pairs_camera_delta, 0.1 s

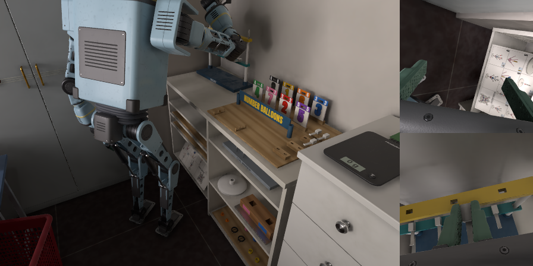R 174 -591 1505, 61 39 69, 53 45 -72, 15. L -508 72 1732, 47 45 76, 71 -71 -2, 110. Base. Camera 1435, -3 -84 -55

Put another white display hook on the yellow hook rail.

R: position x=-22 y=-32 z=+37 rotation rx=+0.1 ry=-0.1 rz=-0.7 grip=-15 | L: position x=+0 y=+0 z=+0 | base forward=+0 left=+0 turn_left=+0.0
